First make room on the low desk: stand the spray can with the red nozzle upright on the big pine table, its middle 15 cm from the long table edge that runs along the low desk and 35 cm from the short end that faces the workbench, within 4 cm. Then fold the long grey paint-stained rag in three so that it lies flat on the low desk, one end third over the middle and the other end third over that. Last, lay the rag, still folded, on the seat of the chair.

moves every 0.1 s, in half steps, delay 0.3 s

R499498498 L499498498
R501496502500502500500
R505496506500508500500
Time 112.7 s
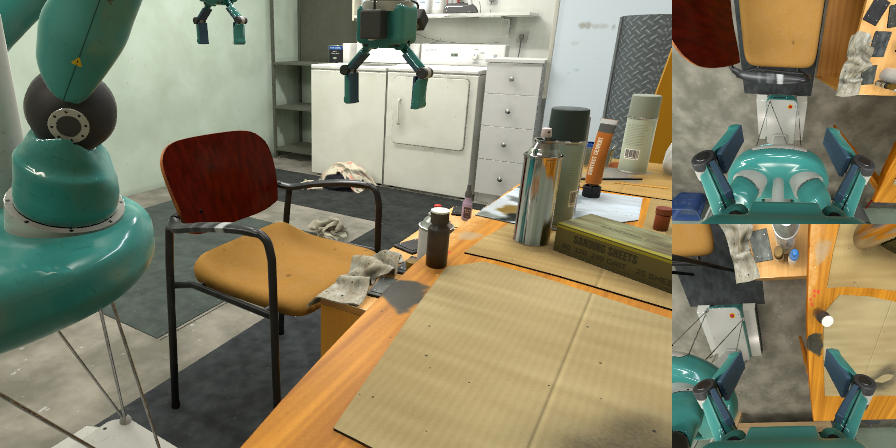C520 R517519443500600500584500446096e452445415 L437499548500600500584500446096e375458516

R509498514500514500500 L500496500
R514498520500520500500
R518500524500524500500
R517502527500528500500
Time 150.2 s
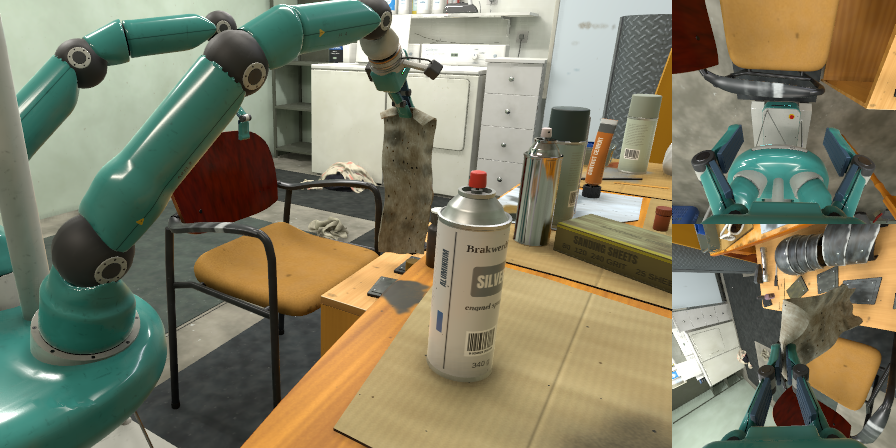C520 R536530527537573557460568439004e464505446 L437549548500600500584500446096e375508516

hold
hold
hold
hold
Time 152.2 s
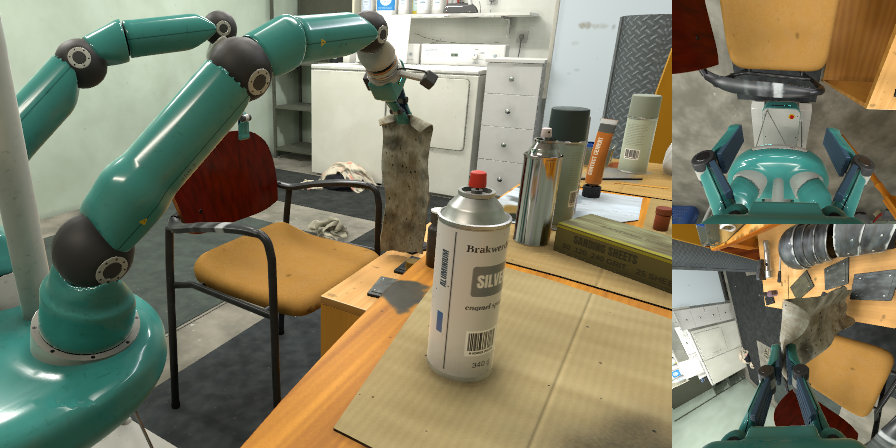C520 R535535533538572558461569439004e464506449 L437549548500600500584500446096e375508516

R475522464491500505500
R476522462491500505500
R478524464491500508500
R478526464491500508500
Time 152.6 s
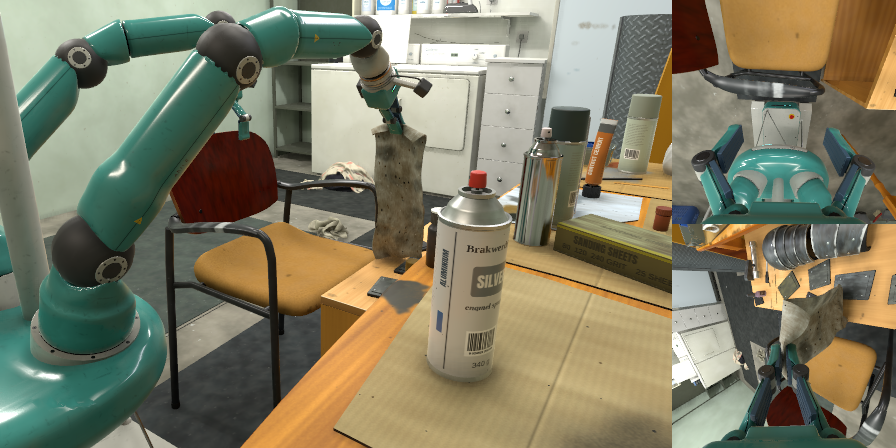C520 R530540526535576554459565436004e461502442 L437549548500600500584500446096e375508516

R479526463490500506500
R479526463490500506500
R479524465490500506500
R479526468490500506500
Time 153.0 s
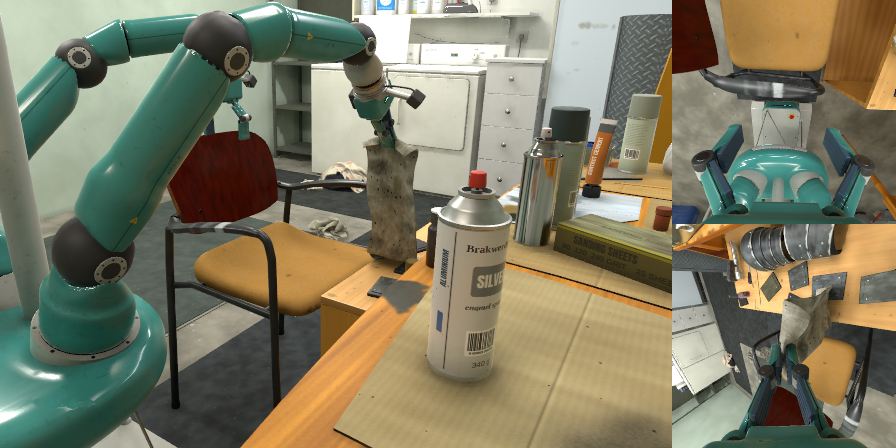C520 R526546518532581549456558432004e459499436 L437549548500600500584500446096e375508516

R477528470491500508500
R478530471491500508500
R480528470490500506500
R480528467490500506500
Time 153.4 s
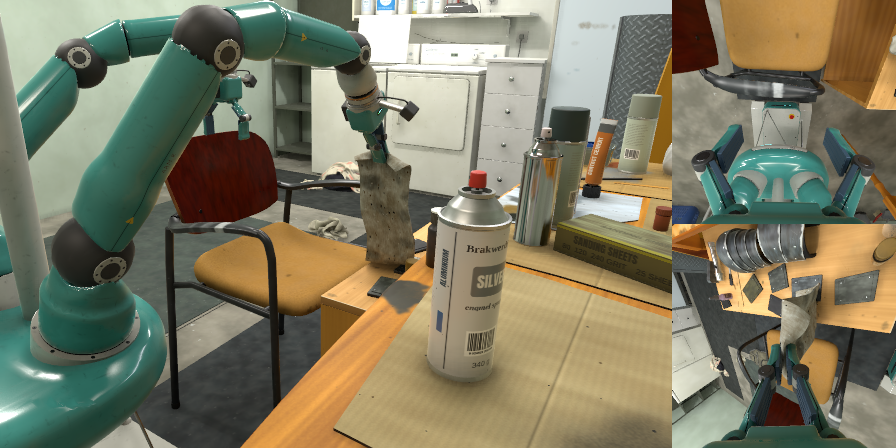C520 R521553511528586543453552428004e457497433 L437549548500600500584500446096e375508516

R479530468490500506500
R479528468490500506500
R479528468491500508500
R480528470491500508500
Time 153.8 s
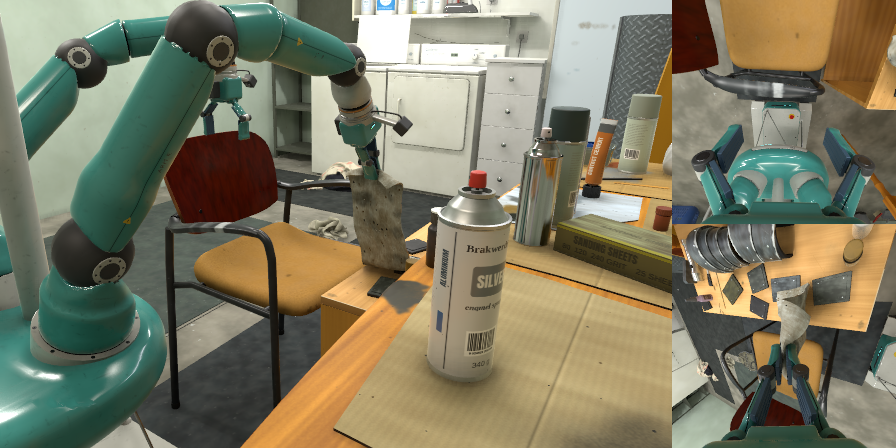C520 R517560505524590537451544425004e456496430 L437549548500600500584500446096e375508516

R482530469490500506500
R482530469490500506500
R480530470490500506500
R480530473490500506500
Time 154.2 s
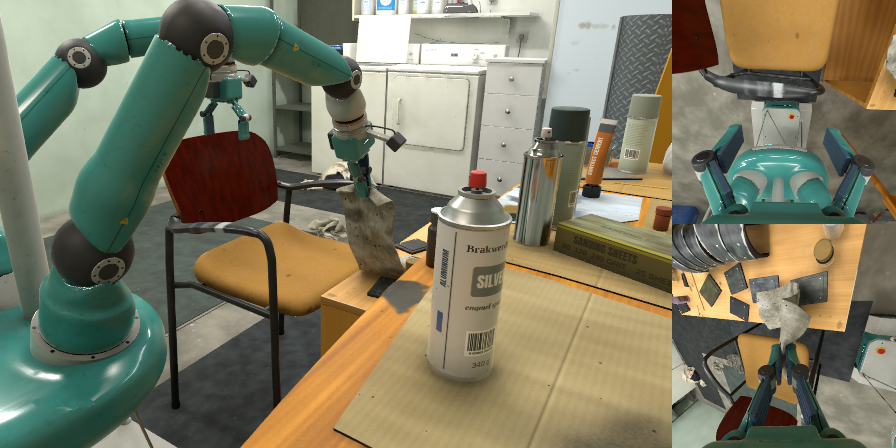C520 R513567498520593531449537422004e455496428 L437549548500600500584500446096e375508516

R480530473491500508500
R481532471492500506500
R480530470491500505500
R480528470491500505500
